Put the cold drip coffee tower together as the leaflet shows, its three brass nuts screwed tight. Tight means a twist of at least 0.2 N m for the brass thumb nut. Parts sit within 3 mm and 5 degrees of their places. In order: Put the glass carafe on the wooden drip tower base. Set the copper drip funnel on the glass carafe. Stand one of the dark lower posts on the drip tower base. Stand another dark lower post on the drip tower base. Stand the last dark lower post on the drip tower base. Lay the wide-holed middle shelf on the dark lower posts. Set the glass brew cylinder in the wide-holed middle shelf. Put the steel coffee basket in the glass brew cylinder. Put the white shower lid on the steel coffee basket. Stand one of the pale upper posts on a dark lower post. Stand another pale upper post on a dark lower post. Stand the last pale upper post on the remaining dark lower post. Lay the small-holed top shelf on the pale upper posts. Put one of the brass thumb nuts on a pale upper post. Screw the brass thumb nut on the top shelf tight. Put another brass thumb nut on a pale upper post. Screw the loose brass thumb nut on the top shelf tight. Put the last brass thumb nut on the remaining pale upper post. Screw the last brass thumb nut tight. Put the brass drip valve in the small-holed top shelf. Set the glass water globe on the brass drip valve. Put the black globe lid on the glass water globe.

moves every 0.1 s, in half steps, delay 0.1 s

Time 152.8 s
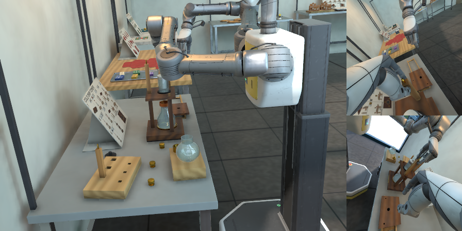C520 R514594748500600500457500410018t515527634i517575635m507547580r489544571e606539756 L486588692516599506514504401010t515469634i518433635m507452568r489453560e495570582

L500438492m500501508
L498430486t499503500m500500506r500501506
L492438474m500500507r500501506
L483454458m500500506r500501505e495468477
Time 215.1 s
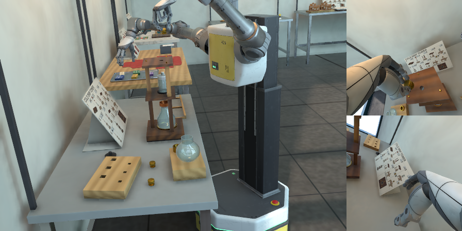C520 R426601765500600500435500424089t510499633i526604635m507604635r489544571e510570835 L484546673502600500593499537015t516466634i526434636m507436635r488453560e531503596

L420560491500456503500t498485495e463508554
L439554488500464503500t498485495e461520540
L458550490500470503500t498485495
L479544492500482503500t498485495
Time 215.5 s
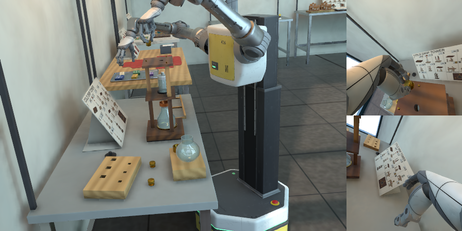C520 R426601765500600500435500424089t510499633i526604635m507604635r489544571e510570835 L466559673501600500575499566015t516467634i526434636m507436635r488453560e523503608

L494538497501492501500t498485495
L503524497t498485495
Lt497485496
Lt497485496
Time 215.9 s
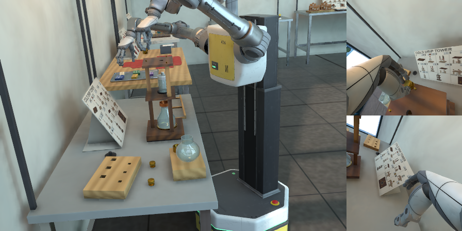C520 R426601765500600500435500424089t510499633i526604635m507604635r489544571e510570835 L463567672501600500569499573015t516467633i526434636m507437635r488453560e520506610

L503498500499500501500t497485496
Lt497485495
L503500500t497485495
L503512497t497485495
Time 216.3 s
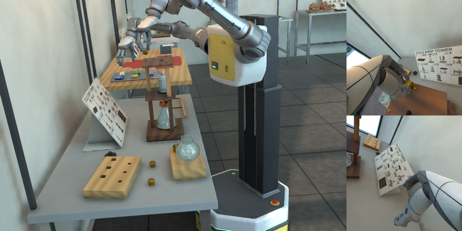C520 R426601765500600500435500424089t510499633i526604635m507604635r489544571e510570835 L463567672500600500569500573015t516467634i526434635m507437635r488453560e519506610

L502524496t497485495
L502530496t497485495
L501530499t497485495
L503522500t497485496
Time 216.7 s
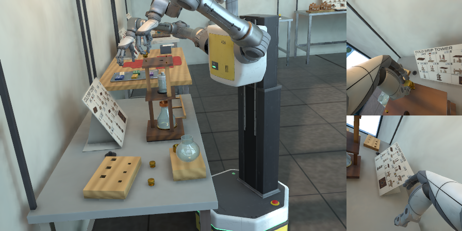C520 R426601765500600500435500424089t510499633i526604635m507604635r489544571e510570835 L462572671500600500569500573015t516467634i526434635m507437635r488453560e518509609

L504514499t497485496
L504512499t497485496
L504516499t497485495i498510497m500504499
L503516500t497484495
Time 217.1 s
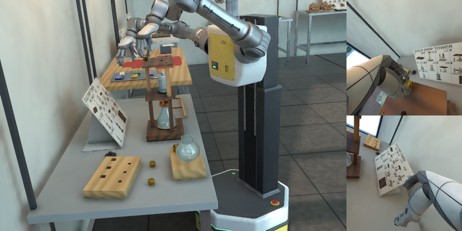C520 R426601765500600500435500424089t510499633i526604635m507604635r489544571e510570835 L462575671499600500568501573015t516467634i526435635m507437634r488453560e517510609

L503516500t497485495
Lt497485496
Lt501485496i498510497m499506497
L503514500t501485496
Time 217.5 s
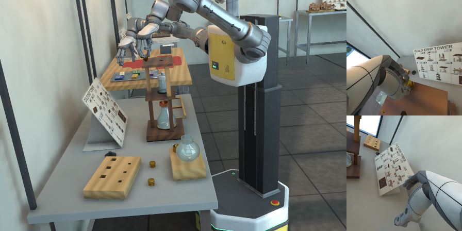C520 R426601765500600500435500424089t510499633i526604635m507604635r489544571e510570835 L462575671499600500568501573015t516466633i526434636m507437635r488453560e517510609

L503506500t501485496
L504496499t501485496
L504486499t501485496
L504478499t501485496
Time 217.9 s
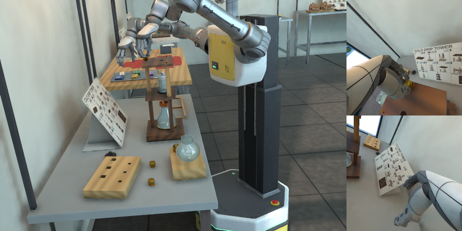C520 R426601765500600500435500424089t510499633i526604635m507604635r489544571e510570835 L462575671500600500569500573015t516466633i526434636m506437634r488453560e517510609

L504480499t501485496
Lt501485496
Lt501485496
Lt501485495
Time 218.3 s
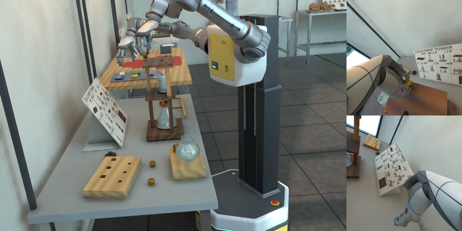C520 R426601765500600500435500424089t510499633i526604635m507604635r489544571e510570835 L462572671500600500569500573015t516466634i527434636m506437634r488453560e518509609

L503498500t501485495
L504498502496500498500t501485495
L506496503490500498500t501485495e498490527
L504498504483500497500t501485495e504476545
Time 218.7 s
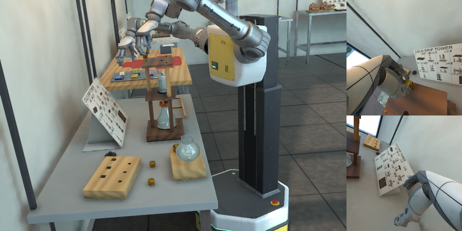C520 R426601765500600500435500424089t510499633i526604635m507604635r489544571e510570835 L462572671501600499569501573015t516466634i527434636m506437634r488453560e518509610

L504500507479500498500t501485495e507468560
L503498509476500498500t501485496e504476562
L504500507477500497500t501485496e504478562
L503502506480500497500t501485496e505480561
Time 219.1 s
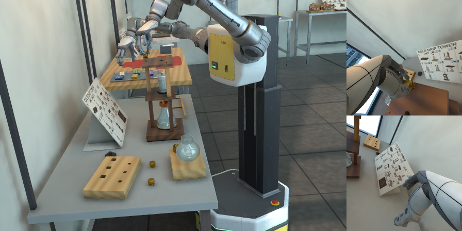C520 R426601765500600500435500424089t510499633i526604635m507604635r489544571e510570835 L463572672503599484569510572015t516466633i527434636m506437634r488453560e519503621

L503498503482500498500t501485495e507484554
L503500503486500500500t501485495e506488544
L503500503492500500500t501485495
Lt501485495e504496518
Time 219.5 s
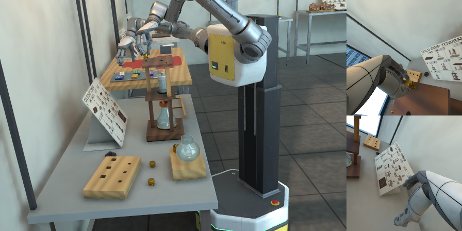C520 R426601765500600500435500424089t510499633i526604635m507604635r489544571e510570835 L462572673505596471569518570015t516466634i527434636m506436634r488453560e521499632

Lt501485495
L504496499t501485495
Lt501485495
Lt501485495
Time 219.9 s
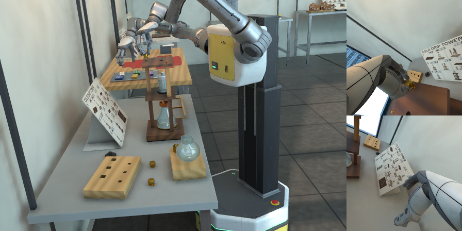C520 R426601765500600500435500424089t510499633i526604635m507604635r489544571e510570835 L462572673505595470569519570015t516466633i527433636m506437634r488453560e522498634

Lt501485495
L504502499t501486496
L504506499t501486496
L503508497t501485496
L503510497t501485496
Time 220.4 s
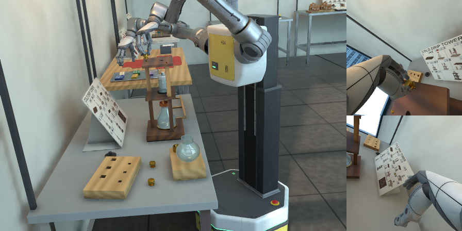C520 R426601765500600500435500424089t510499633i526604635m507604635r489544571e510570835 L463573673505595470569519570015t516466634i527434636m506437634r488453560e522498634

L504508499t501485495
L504506499t501485495
L503506500t501485495
L503506500t501485495i497511496
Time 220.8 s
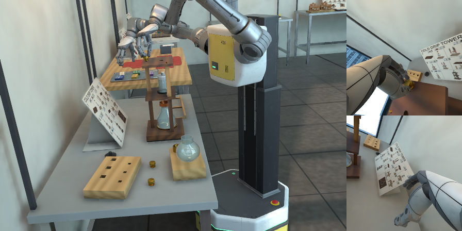C520 R426601765500600500435500424089t510499633i526604635m507604635r489544571e510570835 L463575673505595470569519570015t516466634i527433636m506437634r488453560e521499634

L503504500t501485495
Lt501485496
Lt501485496
L503502497t501485496m500506498
Lt501485496
Lt500492498i499506499m500503499
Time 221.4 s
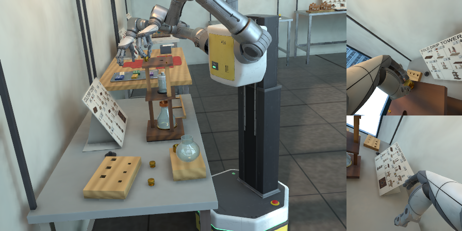C520 R426601765500600500435500424089t510499633i526604635m507604635r489544571e510570835 L463576673505595469569519570015t516466634i526433636m506437634r488453560e520499634

L504500499t500500499i500501500m500500499
Lt500501500i500499500m500499500
Lm500499500
L501498499t500501500i500499499m500498500
Lt500501500m500498500
L503498497503500500500t499505500i499495500m500494500
L503500497507500502500t499508500i499492500m500490501r500502505
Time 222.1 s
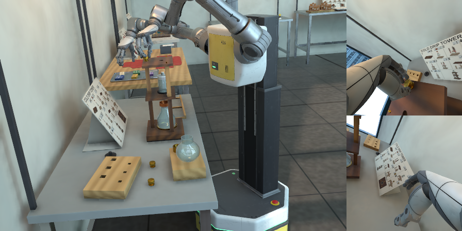C520 R426601765500600500435500424089t510499633i526604635m507604635r489544571e510570835 L463576673505595470569519570019t515468634i526431635m506435634r488453560e520499634

L504500496514500503500r501503507
L503500494520500503500t500503501i500497500r501503507
L504500493524500505500m500498500r500501506
L502500493525500504500t500499500
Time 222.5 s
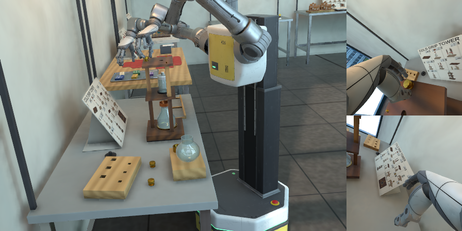C520 R426601765500600500435500424089t510499633i526604635m507604635r489544571e510570835 L463576673504598479569513571035t514476634i525424636m506425635r489456567e521500628

L503502494525500504500r500500503
L503502494523500503500
L503500494517500503500
hold
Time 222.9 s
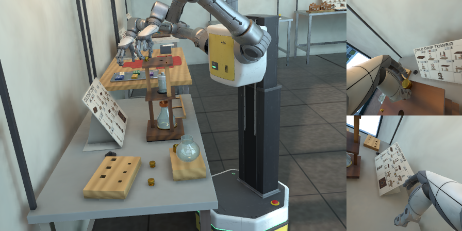C520 R426601765500600500435500424089t510499633i526604635m507604635r489544571e510570835 L462577672501600496568502573034t514475634i525424636m506424635r489456571e522501618

hold
hold
hold
L504500499500482500500t500499500i500503499m501501500
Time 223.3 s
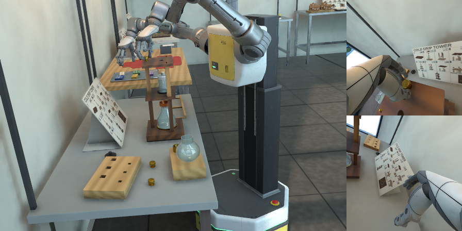C520 R426601765500600500435500424089t510499633i526604635m507604635r489544571e510570835 L462577672500600500568500573034t514475634i525424636m506424635r489456571e522501615

L504500499500462500500i500502500m501500500
L501498501500442500500t500493499i500504499m500502499r500500499
L503498503500426500500t500498500i500501500m500502500r500500501e485496577
L504500502499418499500t500497500i500502500r500501500e497486599
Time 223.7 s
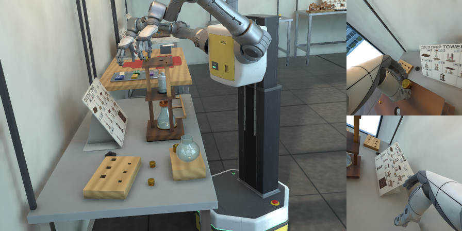C520 R426601765500600500435500424089t510499633i526604635m507604635r489544571e510570835 L462577672500600500547500588031t515473634i525426635m507425635r489456571e521501622

L503498500497418500500t500492498i499504499m500504499r500500498e514478616
L503496500499432501500t500501500i500499500m500499500r500500501e514484599
L504494502499452501500m500500501r500500501
L503496497500474500500t499505501
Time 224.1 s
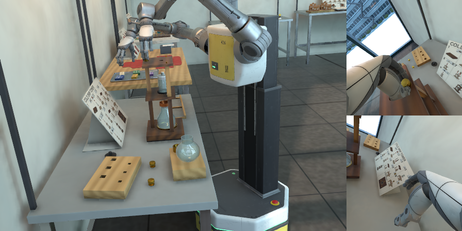C520 R426601765500600500435500424089t510499633i526604635m507604635r489544571e510570835 L462577673500600500492500600022t516467633i525429635m507428634r489457570e523497642

hold
L503500497
hold
hold
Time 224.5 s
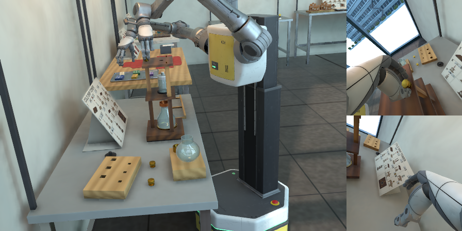C520 R426601765500600500435500424089t510499633i526604635m507604635r489544571e510570835 L462577672500600500480500598029t515472634i525426635m507427636r489457572e522498645

hold
L503498497500490500500t500497500i500502500m500504499e487514501
L503498497500480500500t501496500i500504500m500506499e479524495
L503498500500484500500t501496500m500505500
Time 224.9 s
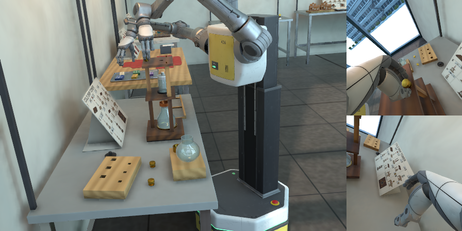C520 R426601765500600500435500424089t510499633i526604635m507604635r489544571e510570835 L462577673500600500478500598028t515472634i525427635m507428635r489457572e521498645

Lt501496500i500504500m500504500
L504498499t500501500i500504500m500499500
L504500499i500504500
L503502497500506500500t499500500i500499500m500501500
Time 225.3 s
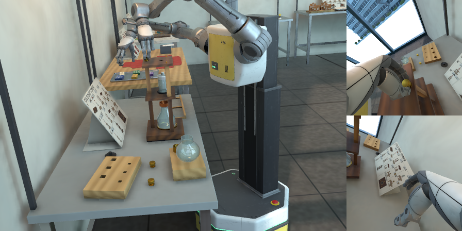C520 R426601765500600500435500424089t510499633i526604635m507604635r489544571e510570835 L462577673500600500471500596021t515469634i526432635m507432635r489457572e520500644

L501506499500518500500t501493499i500501500m500504500r500500499e504494504
L503504500500542500500t501491498i499502499m500505499r500500497e520478501
L504500499500566500500t500494498
L506498497501590501500t500493498r500500497e527474447
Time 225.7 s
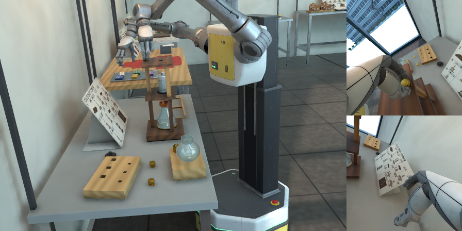C520 R426601765500600500435500424089t510499633i526604635m507604635r489544571e510570835 L462578673500600500487500599019t516468634i526432635m507432636r489457570e522498644

L503498497501604501500t500492498i500504499m500505498r500500497
L503498497501610501500t500490498r500500497
L504498499501612501500t500489498i500505499m499506498r500500497
L504498499503612500500t501488497i499506498m499506497r500499497e519514380
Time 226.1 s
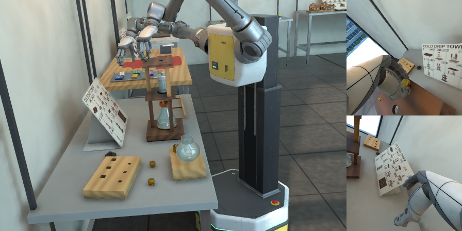C520 R426601765500600500435500424089t510499633i526604635m507604635r489544571e510570835 L462578673500600499556500583019t516468634i526432635m507433635r489457566e527493628

L504500499503612500500t501487496m499507497r500499497
L504500499503612500500t501486496i499507498m500508497r500499497
L503498497503610500500t501486496e510556383
L503500497503608500500t500487496r500499498
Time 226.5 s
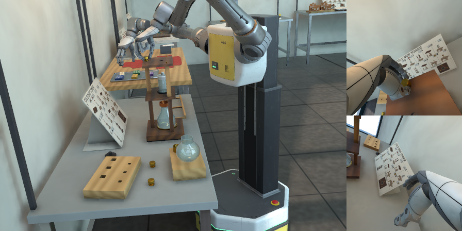C520 R426601765500600500435500424089t510499633i526604635m507604635r489544571e510570835 L462578673501600499599499513018t516467634i526432635m506433635r489456563e531499602

L501500499503606500500t500487496
L501498499503602500500t500487496r500498499
L501500499503596500500t500486496e470588445
L501500499504596499500t500486496e442632450
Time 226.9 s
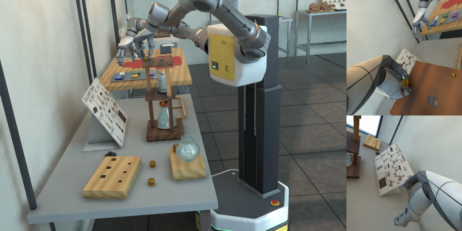C520 R426601765500600500435500424089t510499633i526604635m507604635r489544571e510570836 L463578673500600498579499439018t516467634i526433635m507434635r489454561e531510585

L500500497503600497500t500486496
L500500497503606497500t500486496
L503500500500610497500t500486496
L504500502500612497500t500486496e426562570
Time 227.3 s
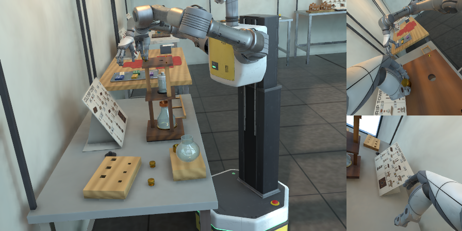C520 R426601765500600500435500424089t510499633i526604635m507604635r489544571e510570835 L462578672499600499518500402018t516467634i526433635m507434635r489453560e519535580

L504500502500614497500t500486496e431536590
L504500502500606497500t500486496
L504498499500594497500t500486496
L504498499497568497500t500486496
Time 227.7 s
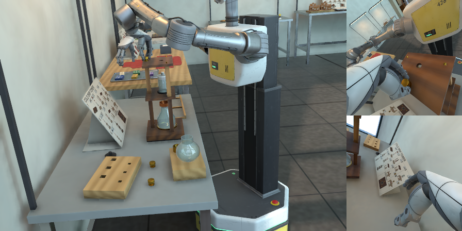C520 R426601765500600500435500424089t510499633i526604635m507604635r489544571e511570836 L462578673499600501440500420018t516467634i526433635m507434635r489453560e505545595

L504500499497534497500t500486496e483498543
Lt500486496m500507497
Lt499489497i499506498m500506498
Lt499489497
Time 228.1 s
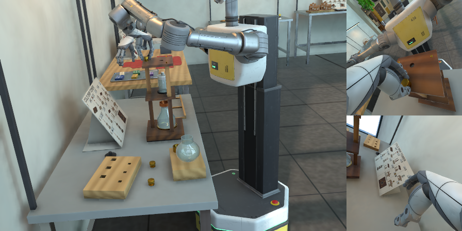C520 R426601765500600500435500424089t510499633i526604635m507604635r489544571e511570835 L462578673500600500418500442018t516467634i526433635m507434635r489453560e501546604

L503498500500498500500t499491498i499505499m500504499
L503496500500480500500t500496499i500502499m500502499
L504494499499454501500t500500499i500499500m500500499
L506494497499424501500t500501500m500499500e534486434
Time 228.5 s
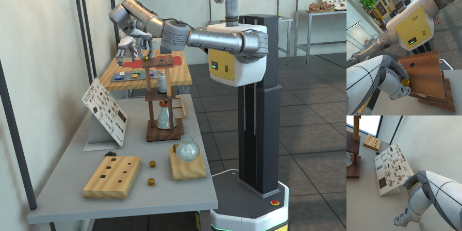C520 R426601765500600500435500424089t510499633i526604635m507604635r489544571e511570836 L462578673500600500422500437019t516468634i526433635m507433635r489453560e502546603

L504494496501400501500i500499500
L503496497501390501500i500499500m500499500e565458414
L504496499501388501500t500502500i500497500m500497500
L506496500503388503500i500497500m500497500
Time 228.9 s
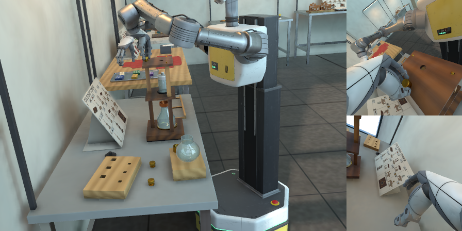C520 R426601765500600500435500424089t510499633i526604635m507604635r489544571e511570836 L462578672500600498479498402022t515469634i526431635m507432635r489453560e512540587

L503498500503392503500e574406471
L504498499503396503500i500498500m500497500r500502505
L506496500503402503500r500501506
L506496500503404503500r500501506
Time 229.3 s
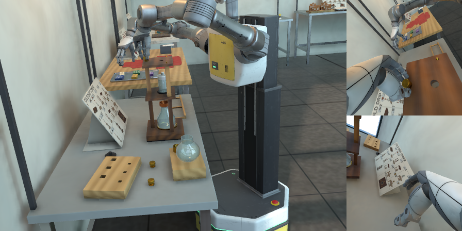C520 R426601765500600500435500424089t510499633i526604635m507604635r489544571e511570836 L462578672501600498556498417027t515471634i526428635m507428635r489454561e527520581

L504498499501402504500r500501505
L503498500500396503500r500502505
L503498500500392503500e492442590
L501498501499388501500i499500500
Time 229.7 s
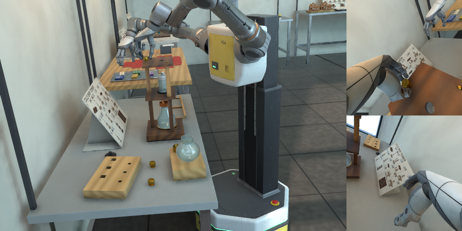C520 R426601765500600500435500424089t510499633i526604635m507604635r489544571e510570835 L463578673501600500597499476028t515472634i526427635m507427635r489456569e532505591

L501496501497386503500e484448628
L501498499496386501500
L503498497496386501500e481476637
L504498499497394500500
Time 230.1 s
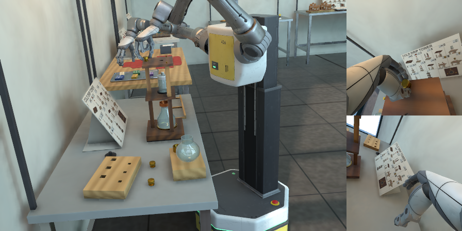C520 R426601765500600500435500424089t510499633i526604635m507604635r489544571e510570835 L462578673500600501583499556028t515472634i525427635m507427635r489457571e529494615

L506496500497414500500
L504496499497440500500
L504498499497470500500
hold
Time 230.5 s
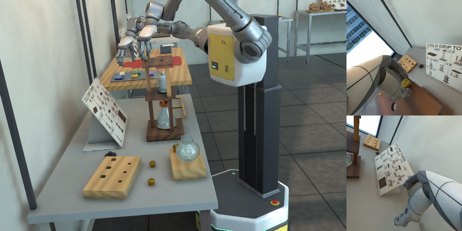C520 R426601765500600500435500424089t510499633i526604635m507604635r489544571e510570835 L462577673500600501533499594028t515472634i525427635m507427635r489457571e526494634

hold
hold
L501498499499488499500t500498500i500501500m500502500
L501498499500478500500t501496500i500504500m500505500
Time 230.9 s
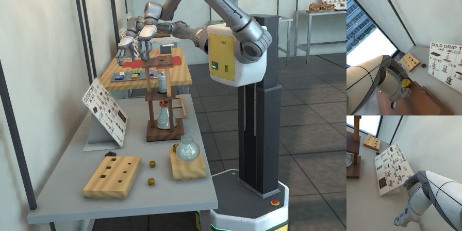C520 R426601765500600500435500424089t510499633i526604635m507604635r489544571e510570835 L462577673500600500530500595028t515472634i525427635m507427635r489457571e526494635

hold
L504498499500496500500t501497500i500504500m500505500
Lt500497500i500504500m500502500
Lt500502500i500504500m500500499
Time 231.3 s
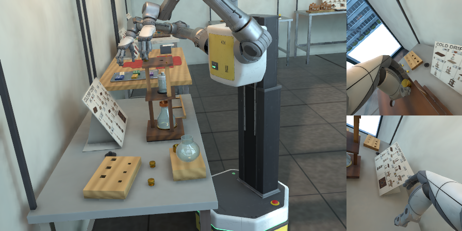C520 R426601765500600500435500424089t510499633i526604635m507604635r489544571e510570835 L462577673500600500520500598021t515468634i525431635m507431636r489457571e525494637

L503502500500506500500t500499500i500499500m500502499
L503506500500516500500t501493498i500501499m500504498r500500499
L503504500500540500500t501487497i499503499m500506499r500500497e506494475
L503500497500566500500t501490498m500505499
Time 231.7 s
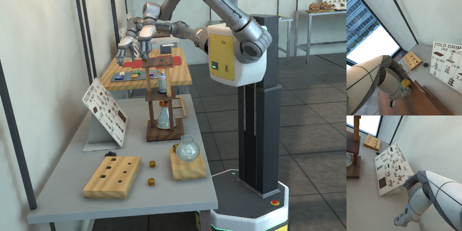C520 R426601765500600500435500424089t510499633i526604635m507604635r489544571e510570835 L462578673500600500525500597020t515469634i525432635m507432635r489457571e525495636

L504500496501588501500t501490498i499505499r500500497
L504500496501602501500t501489497i499506498m500506498r500500497
L504502499501610501500t501487496m500507497r500500497e516520383
L503502500503610500500t501487496r500500497
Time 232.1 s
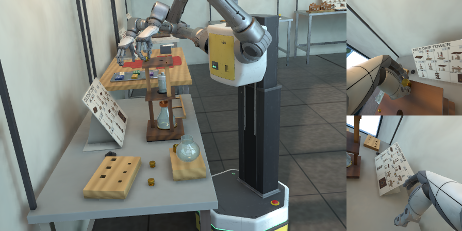C520 R426601765500600500435500424089t510499633i526604635m507604635r489544571e510570835 L462578673500600499576500565018t516467634i525432635m507433635r489457567e528494619

L504500499501610499500t501487496r500499497
L503500497503610500500t501487496r500499497e512556390
L503502497503608500500t501487496r500499497
L503502497503604500500t501487496r500499498
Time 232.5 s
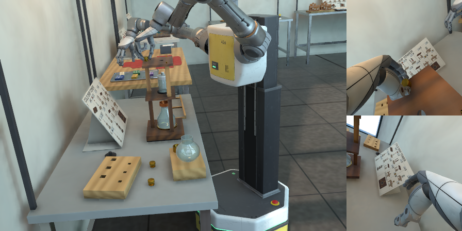C520 R426601765500600500435500424089t510499633i526604635m507604635r489544571e510570835 L462578673500600499599499488018t516467634i525432635m507433635r489456563e532502595

L501500499503600500500t501487496e486570439
L503500500503598500500t501487496r500498499e458612441
L501500499501598499500t501487496e439634456
L502502496503602497500t501487497
